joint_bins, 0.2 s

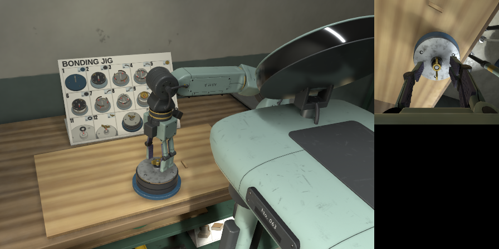R joints 41 118 -61 125 -50 94 157, 485 180 108, 0 0 -100, -90 -44 0, 58. Torso joints 519. Base. Camera -271 462 726, 77 -37 -52, -39 -92 8

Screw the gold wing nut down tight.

125 123 130 128 126 132 110 124 128 128 128 128
